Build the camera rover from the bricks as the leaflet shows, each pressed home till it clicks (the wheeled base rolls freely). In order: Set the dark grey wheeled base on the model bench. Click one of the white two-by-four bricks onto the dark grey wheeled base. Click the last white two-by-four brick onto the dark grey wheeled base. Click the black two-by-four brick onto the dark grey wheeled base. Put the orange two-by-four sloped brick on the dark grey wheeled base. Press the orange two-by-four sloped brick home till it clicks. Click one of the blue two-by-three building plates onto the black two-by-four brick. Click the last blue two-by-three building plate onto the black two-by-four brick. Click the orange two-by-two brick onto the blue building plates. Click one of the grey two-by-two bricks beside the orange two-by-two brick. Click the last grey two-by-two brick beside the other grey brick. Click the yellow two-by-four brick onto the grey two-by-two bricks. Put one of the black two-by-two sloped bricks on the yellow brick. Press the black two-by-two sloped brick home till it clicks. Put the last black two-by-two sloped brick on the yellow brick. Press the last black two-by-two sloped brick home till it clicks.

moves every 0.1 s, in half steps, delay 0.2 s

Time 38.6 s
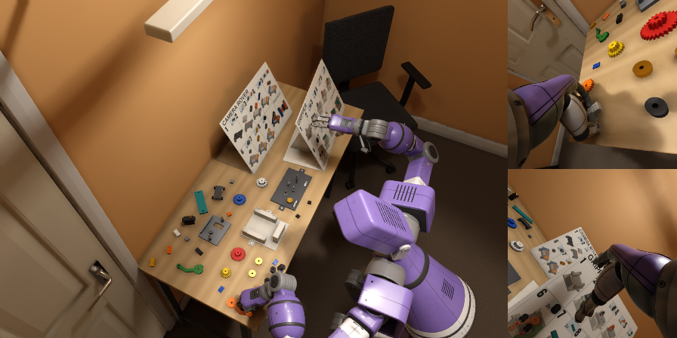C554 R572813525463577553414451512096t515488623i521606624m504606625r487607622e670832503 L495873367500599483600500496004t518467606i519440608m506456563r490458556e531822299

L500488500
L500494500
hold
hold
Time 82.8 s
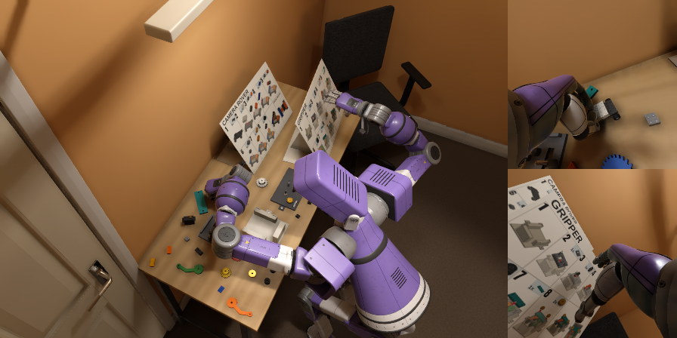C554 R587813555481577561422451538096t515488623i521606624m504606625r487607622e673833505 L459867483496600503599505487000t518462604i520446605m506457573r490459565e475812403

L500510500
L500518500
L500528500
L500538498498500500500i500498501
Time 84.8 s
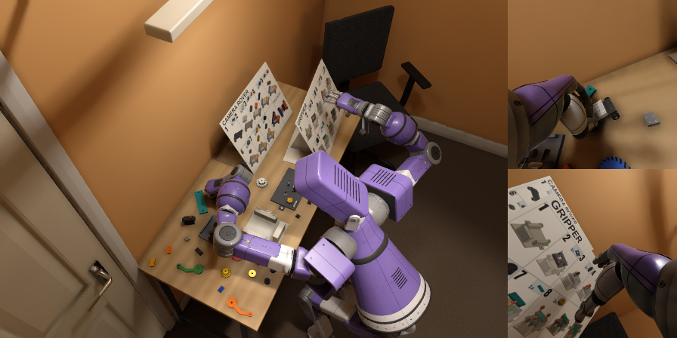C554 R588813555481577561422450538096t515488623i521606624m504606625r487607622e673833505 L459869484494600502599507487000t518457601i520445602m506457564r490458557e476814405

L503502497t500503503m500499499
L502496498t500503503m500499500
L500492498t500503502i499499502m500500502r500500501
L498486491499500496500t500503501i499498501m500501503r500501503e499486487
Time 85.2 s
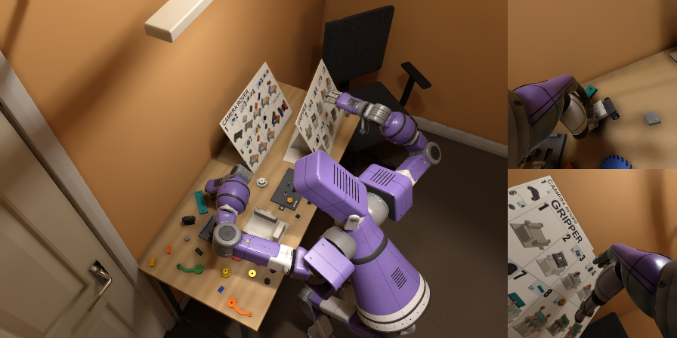C554 R587813555481577561422451538096t515488623i521606624m504606625r487607622e673833505 L459868483495600501599506487000t517459604i519445605m506455563r490457556e476813405

L497482483500500492500t500504502i499497502m500501508r500502507
L498486481500500492500
L499494487t500502501r500501506
L497498493498500498500m500500502r500501504
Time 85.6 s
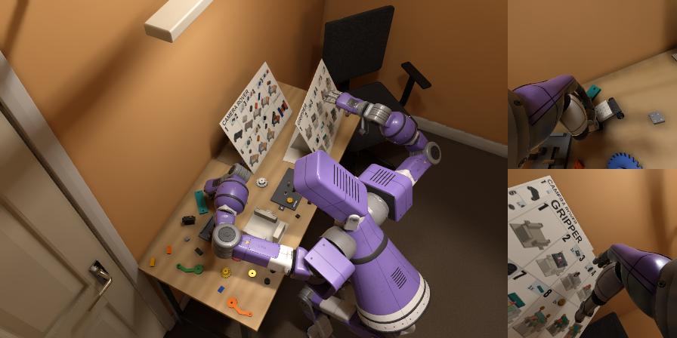C554 R587813555481577561422451538096t515488623i521606624m504606625r487607622e673833505 L459865481498600501599502487000t517463606i518442608m506456569r490459561e475811402

Lm500500502
Lm500500502r500500501
Lm500500502
Lm500500502
hold
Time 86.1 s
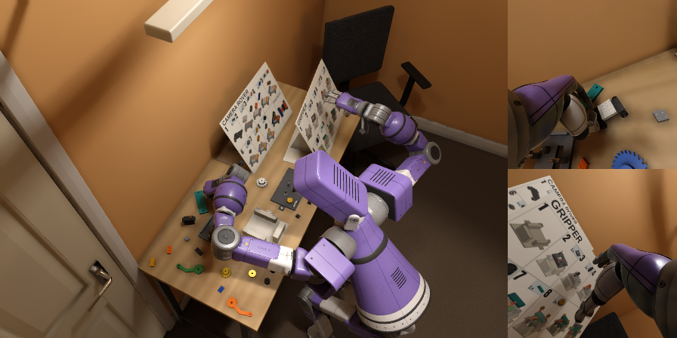C554 R587813555481577561422451538096t515488623i521606624m504606625r487607622e673833505 L458865479500600500599500487001t517465606i518442608m506457573r490460566e475811401

hold
L499482494500502500500t500505500i499495499
L497462485503504503500t500511500i499489499
L493454466512510513500t499514501i498485500
L489456445519516525500t499511501
L486464423522520533500t499506500
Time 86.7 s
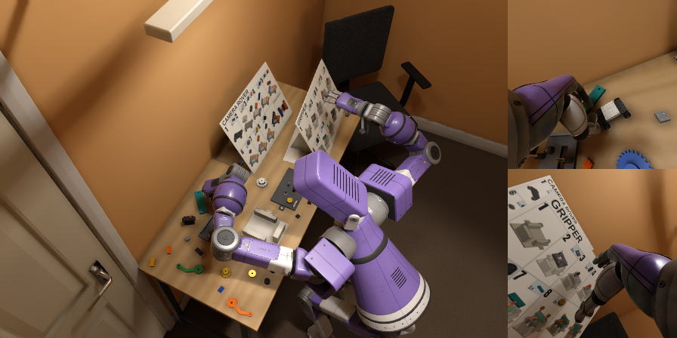C554 R587813556481577561422451538096t515488623i521606624m504606625r487607622e673833505 L458861478499600501599501485008t517470606i518436607m506457574r490460566e475809398

L483474408521524537500i500499500e504514358
L479486395511528535500e520520347
L477494387500530529500e537528344
L473504386487530514500e551530355
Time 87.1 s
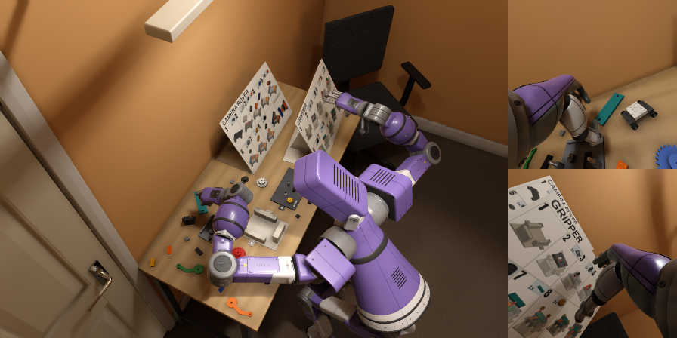C554 R587813556481577561422451538096t515488623i521606624m504606625r487607622e673833505 L454853463478596518593526473024t516480607i516426608m506457574r490460566e473810374

L470514389476530499500
L469522395471528484500
L471530406472526469500
L475536425477522464500
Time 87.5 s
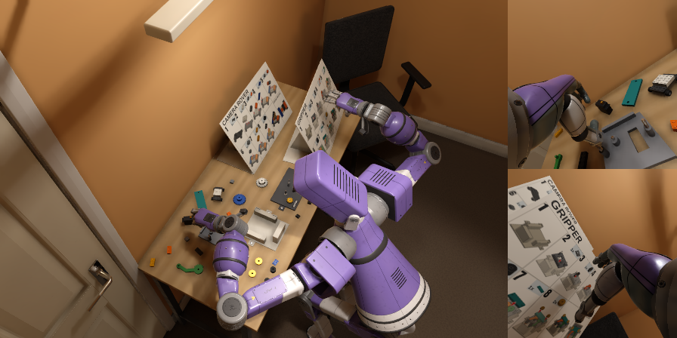C554 R587813555481577561422450538096t515488623i521606624m504606625r487607622e673833505 L448853439471594516580534451024t516481607i516426608m506457574r490460566e483816343

L478542440483520466500
L484546458488514477500
L491544474494508489500
L497532487
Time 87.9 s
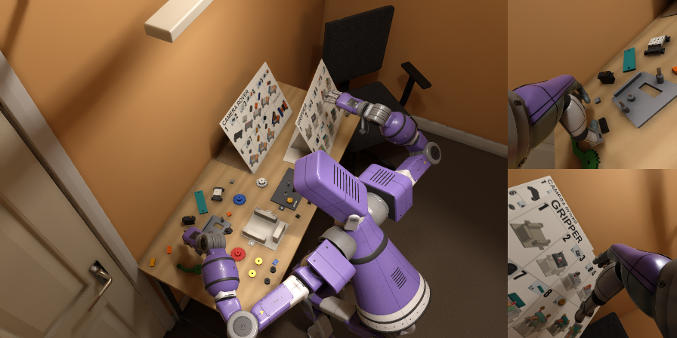C554 R587813555481577561422451538096t515488623i521606624m504606625r487607622e673833505 L443861422495600503575505434024t516481607i516426608m506457574r490460566e489819333

L499516496
L500506500
hold
hold
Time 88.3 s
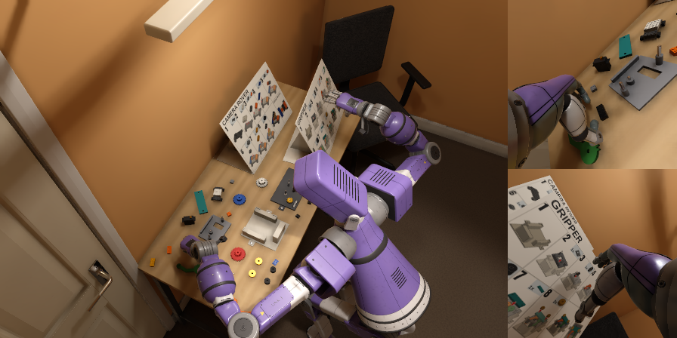C554 R587813555481577561422451538096t515488623i521606624m504606625r487607622e673833505 L442868418500600500573500431024t516481607i516426608m506457574r490460566e490820332

hold
hold
L504514511
L508528520
L507530516
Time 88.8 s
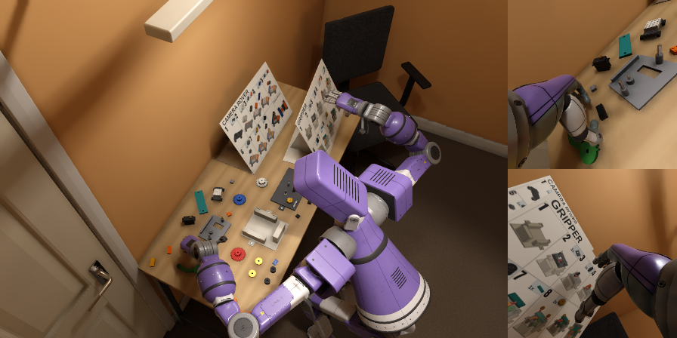C554 R587813555481577561422451538096t515488623i521606624m504606625r487607622e673833505 L442868418500600500573500431024t516481607i516426608m506457574r490460566e490820333

L503524505
L500514500
L500510500
hold
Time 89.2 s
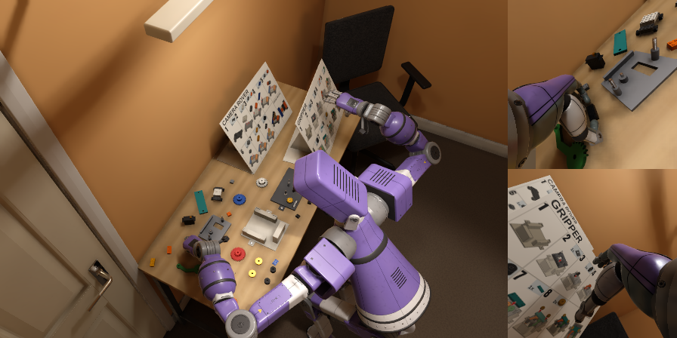C554 R587813555481577561422451538096t515488623i521606624m504606625r487607622e673833505 L443874421500600500573500431024t516481607i516426608m506457574r490460566e489820334

L500504500500502500500
hold
hold
hold
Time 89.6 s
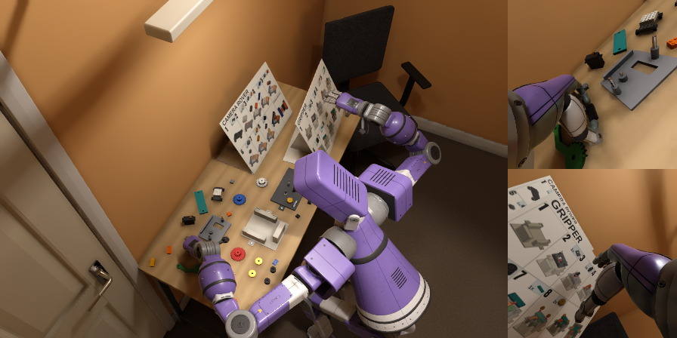C554 R587813555481577561422451538096t515488623i521606624m504606625r487607622e673833505 L443874421500600500572500431024t516481607i516427607m506457574r490460566e489820334

Lt501496500i501504501
L500502498
Li501505500
Lt500497500i500505500
Lt500497500i500505500
Lt500501500i499500500
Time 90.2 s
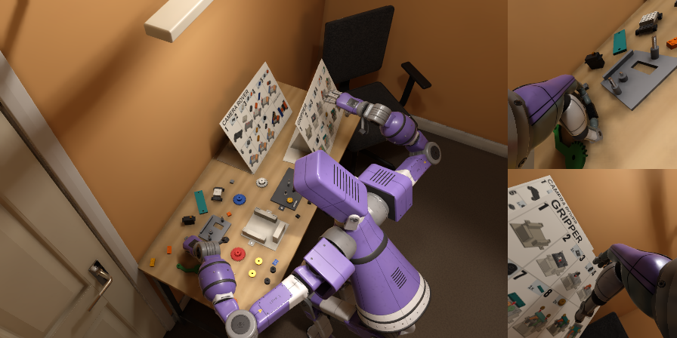C554 R587813555481577561422451538096t515488623i521606624m504606625r487607622e673833505 L443874421500600500572500431019t517477607i517430608m506457574r490460566e489820334

Lt500497498i501504498m500500498r500500499
Lt500492497i501508497m500500497r500500497
L500498500t501489497i502510496m500500497
L500492500m500500497r500500497
L500486500t501488496i502512495m500500497r500500497
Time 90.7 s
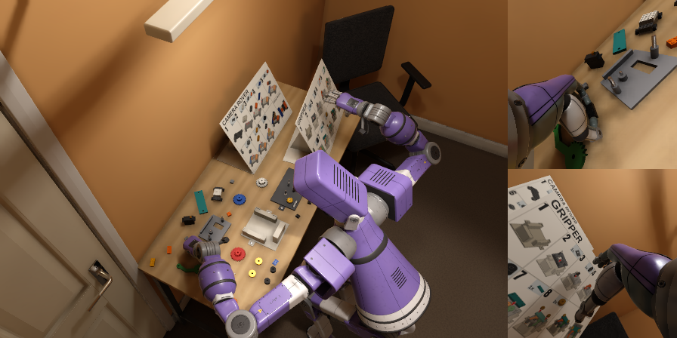C554 R587813555481577561422451538096t515488623i521606624m504606625r487607622e673833505 L443874421500600500572500431016t517476606i517433607m506456573r490460565e489820334

L500482500m500500497
L500480500m500500497r500500497
L500482500
Lm500500497r500499497
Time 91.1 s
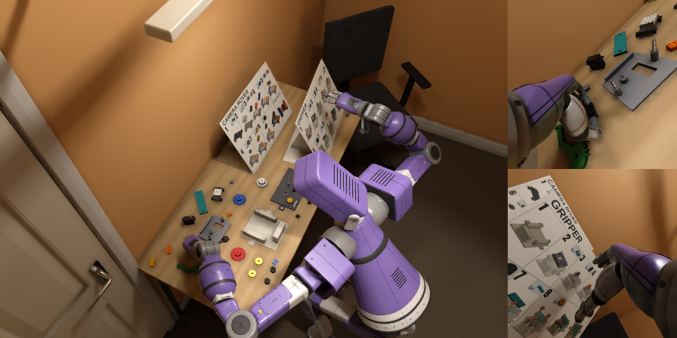C554 R587813555481577561422451538096t515488623i521606624m504606625r487607622e673833505 L443872421500600500572500431016t517475607i517433607m506456569r490460561e489820334

hold
Lm500500497r500499498
hold
L500496500
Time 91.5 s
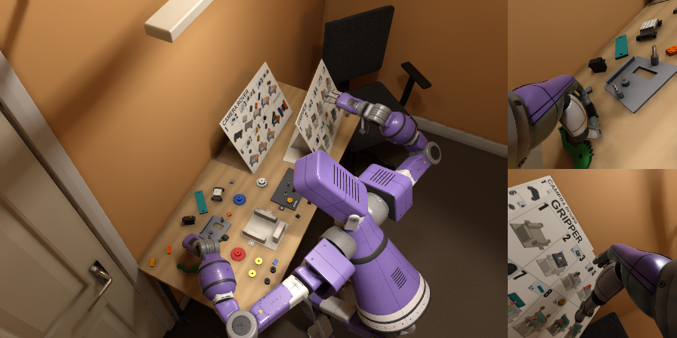C554 R587813555481577561422451538096t515488623i521606624m504606625r487607622e673833505 L443870421500600500572500431016t517475607i517433607m506456565r490459557e489820334

L501480504500498500500m500499499r500499499
L502462509500496502500
L507444524504492509500
L514432542510488521500
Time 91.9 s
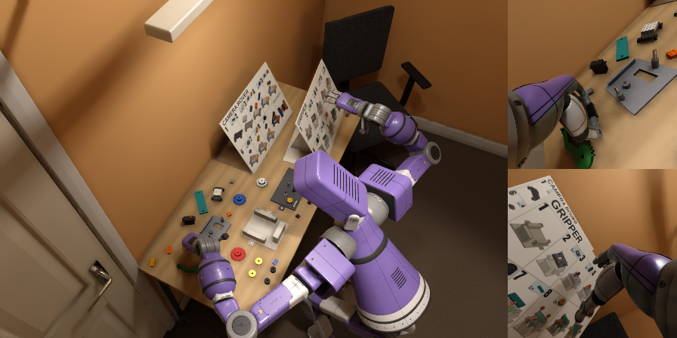C554 R587813555481577561422451538096t515488623i521606624m504606625r487607622e673833505 L443867421500600500573500431016t517475607i517433607m506456563r490458556e489819334

L520438559515482528500
Re502500500 L527446577522476531500e470478543
L529458594525472526500
L527470602524470513500
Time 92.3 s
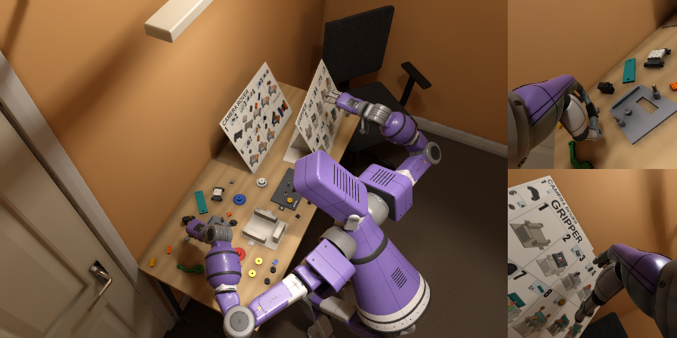C554 R587813555481577561422451538096t515488623i521606624m504606625r487607622e673833505 L446854432484598508579518441016t517475607i517433607m506455563r490458556e486818337

L528488610517468495500
L526502610510468484500
L523516603496470472500
L520530598487472467500e485474646
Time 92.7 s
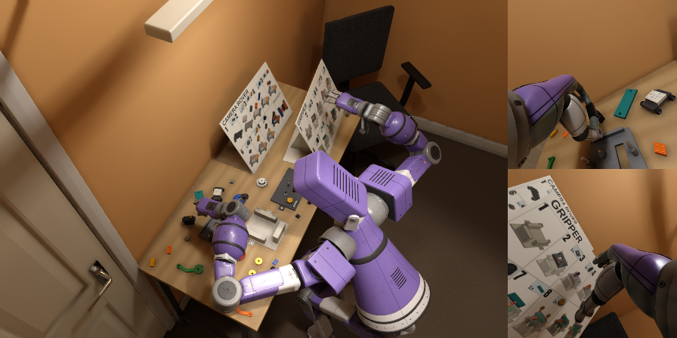C554 R587813555481577561422451538096t515488623i521606624m504606625r487607622e673833505 L452848454476595517588529463016t517475607i517433607m506455563r490458556e477811357

L516544581480476467500
L512554560481482475500
L508556539489490485500
L504546519497494495500
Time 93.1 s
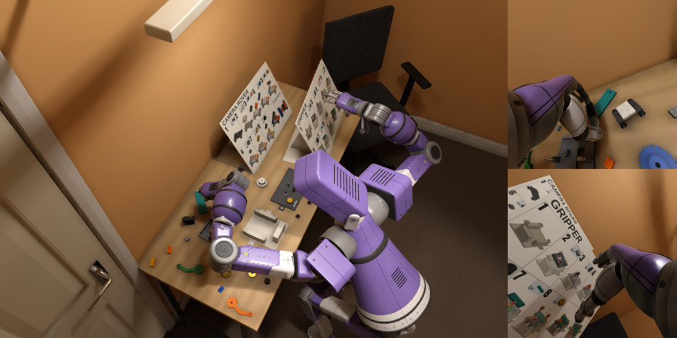C554 R587813556481577561422451538096t515488623i521606624m504606625r487607622e674832505 L457856473496600504598504481016t517475607i517433607m506455563r490458556e474806388

L503530507
L502516502
L500506500
hold
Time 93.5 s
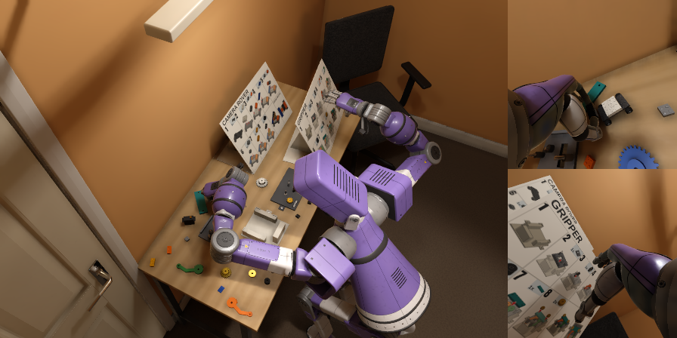C554 R587813555481577561422451538096t515488623i521606624m504606625r487607622e674833505 L458865477500600500599500485016t517475607i517433607m506455563r490458556e474810397

hold
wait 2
L500506508
L501514516
L501518513
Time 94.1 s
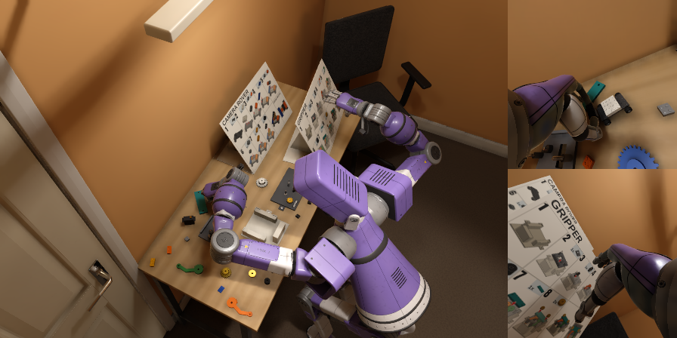C554 R587813555481577561422451538096t515488623i521606624m504606625r487607622e674833505 L458865477500600500599500484016t517475607i517433607m506455563r490458556e474810397

L499516504
L498512500
L500510500
hold
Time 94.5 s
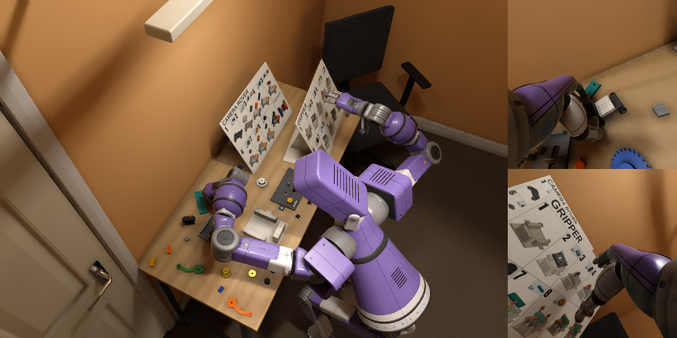C554 R587813556481577561422451538096t515488623i521606624m504606625r487607622e674833505 L458868479500600500599500484016t517475607i517433607m506455563r490458556e475812400

hold
hold
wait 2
L500500502e501494504
L502502502t499488495i502513495r500499500e501494504
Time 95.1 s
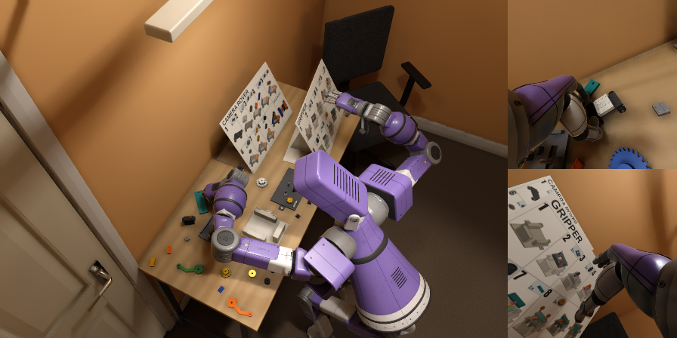C554 R587813555481577561422451538096t515488623i521606624m504606625r487607622e674833505 L458870479500600500599500484016t517475607i517433607m506455563r490458556e475813400

L502502502
hold
L500502500
L500504500
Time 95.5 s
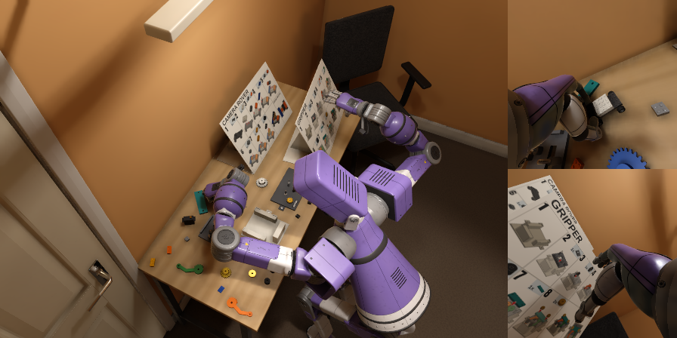C554 R587813555481577561422451538096t515488623i521606624m504606625r487607622e674833505 L459870479500600500599500484016t516475607i517433608m506455563r490457556e475812400

hold
L498504502
hold
hold
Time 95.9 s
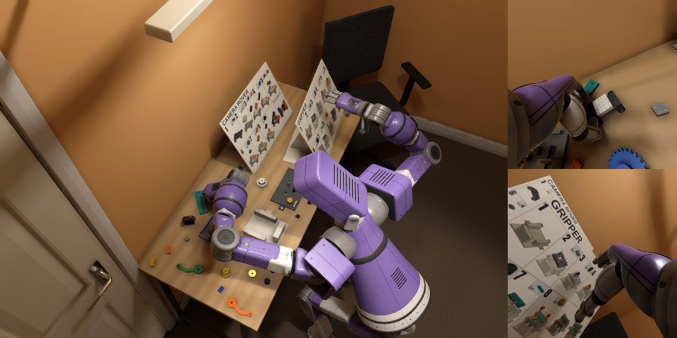C554 R587813555481577561422451538096t515488623i521606624m504606625r487607622e674833505 L459870479500600500599500484016t516475607i517432608m506455563r490457556e475812400

hold
hold
hold
hold
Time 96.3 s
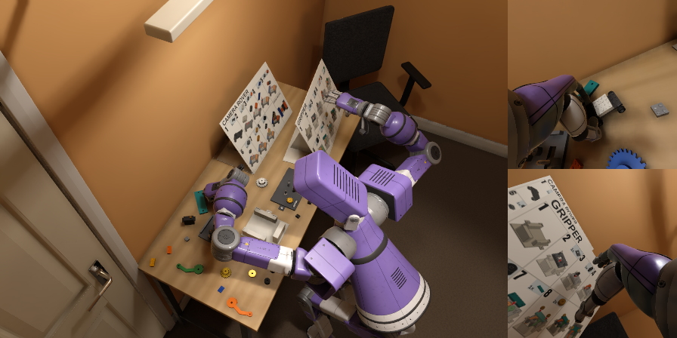C554 R587813555481577561422451538096t515488623i521606624m504606625r487607622e674833505 L458870480500600500599500484016t516475607i517433608m506455563r490457556e475812400

L500500500
L502500500498494502500
L503500503496492501500
L501500504498494502500
L500502502
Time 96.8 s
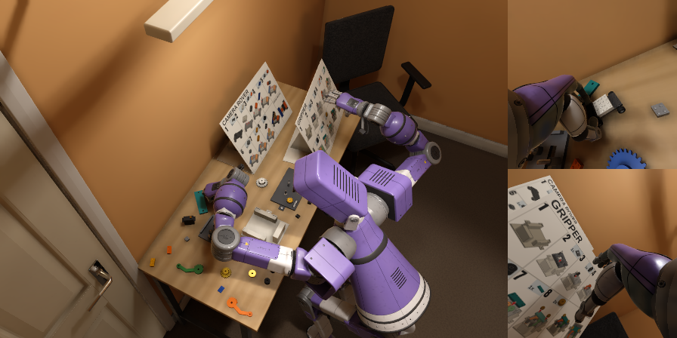C554 R587813555481577561422451538096t515488623i521606624m504606625r487607622e674833505 L459870480500600500599500486016t516475607i517432608m506455563r490457556e475812401

L500504500
L500504500
L498504500
hold
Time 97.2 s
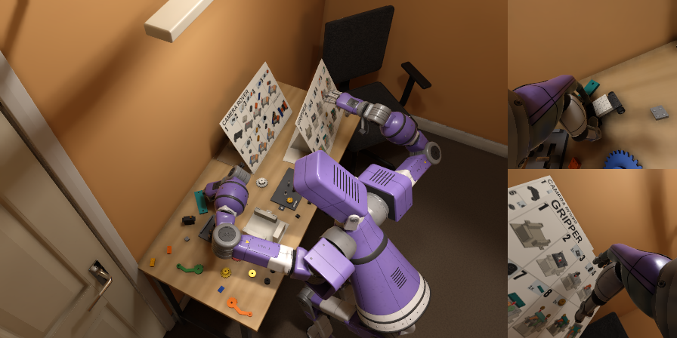C554 R587813555481577561422451538096t515488623i521606624m504606625r487607622e674833505 L459870480499600499599501489016t516475607i517432608m506455563r490457556e475812403

hold
Lt501489496
hold
hold
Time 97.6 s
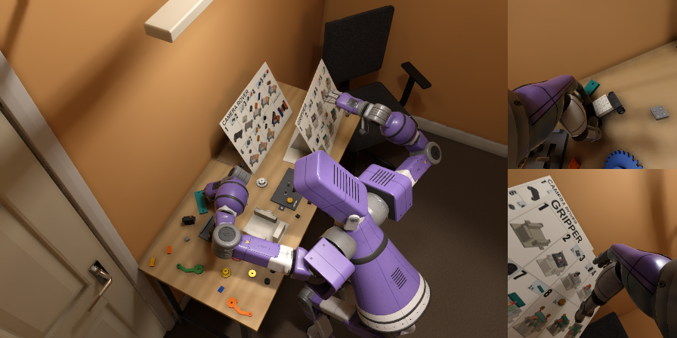C554 R587813555481577561422451538096t515488623i521606624m504606625r487607622e674833505 L459870480499600499599501489016t516475607i517433608m506455563r490457556e475812403

hold
L498502500
hold
L500500500
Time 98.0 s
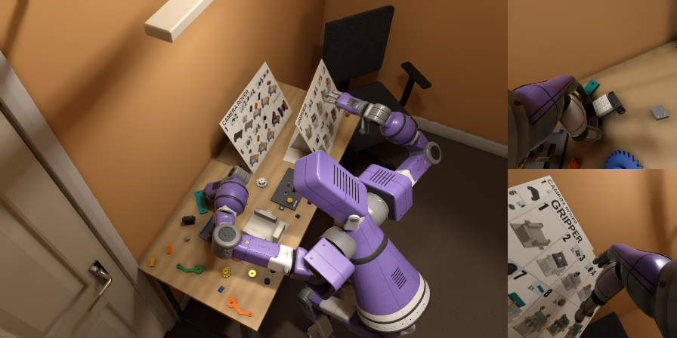C554 R587813555481577561422451538096t515488623i521606624m504606625r487607622e674833505 L459870480499600499599501489016t516475607i517433608m506455563r490457556e475812403

hold
L502500502
L502502502
hold
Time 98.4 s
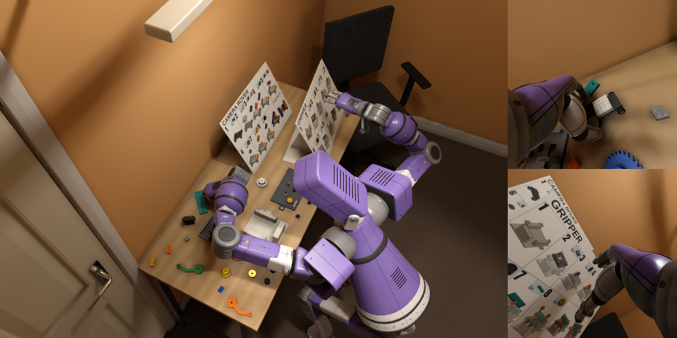C554 R587813555481577561422451538096t515488623i521606624m504606625r487607622e674833505 L459870480499600499599501489016t516475607i517433608m506455563r490457556e475812403

L500504500
L498506500498500500500
hold
hold
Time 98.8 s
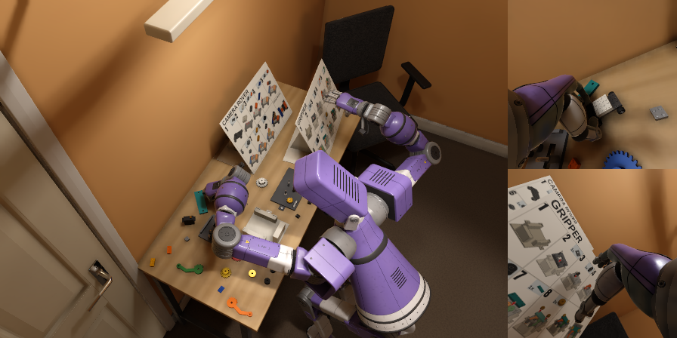C554 R587813555481577561422451538096t515488623i521606624m504606625r487607622e674833505 L459870480499600499599501489016t516475607i517433608m506455563r490457556e475812403

hold
hold
hold
hold
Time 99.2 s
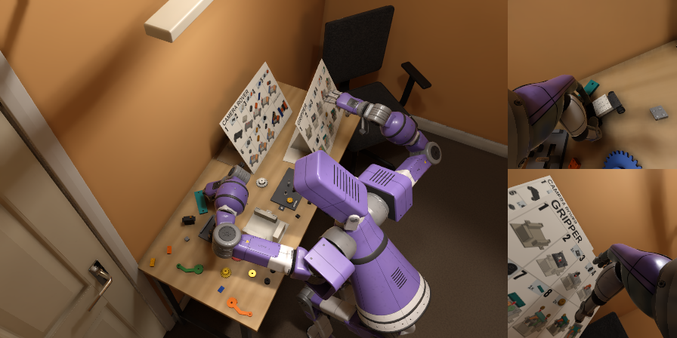C554 R587813555481577561422451538096t515488623i521606624m504606625r487607622e674833505 L459870480499600498599501489016t516475607i517433608m506455563r490457556e475812403

L497500497498500500500
L497498497496502499500
hold
hold
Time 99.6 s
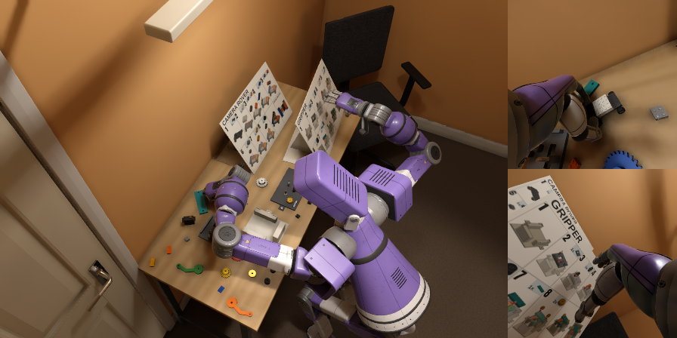C554 R587813555481577561422451538096t515488623i521606624m504606625r487607622e674833505 L459870480499600498599501488016t516475607i517433608m506455563r490457556e475812403

hold
hold
hold
hold
hold
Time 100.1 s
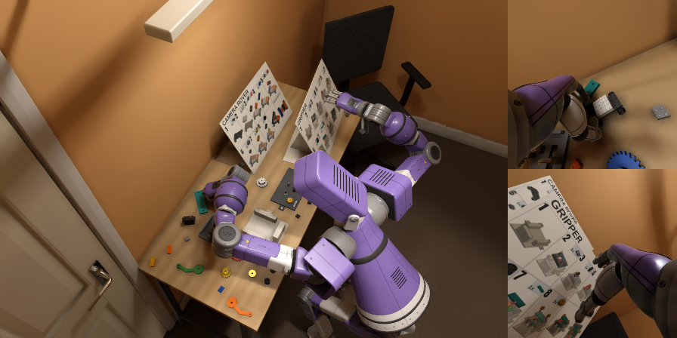C554 R587813555481577561422451538096t515488623i521606624m504606625r487607622e674833505 L458870480499600497599500488016t516475607i517433608m506455563r490457556e475812403

L502500500504500501500
L502502500506502499500
hold
L500502500502500500500
hold
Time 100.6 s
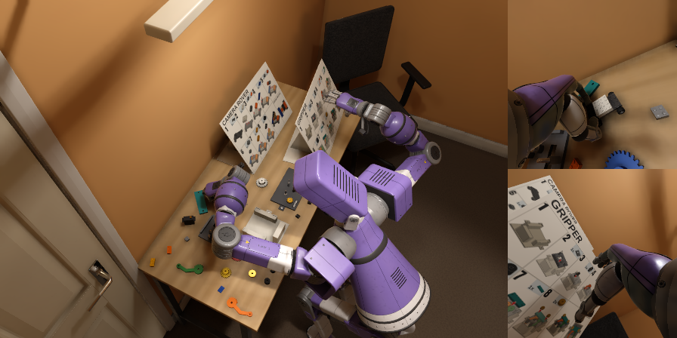C554 R587813555481577561422451538096t515488623i521606624m504606625r487607622e674833505 L459870480499600499599501487016t516475607i517433608m506455563r490457556e475812402

L498504500
hold
hold
hold
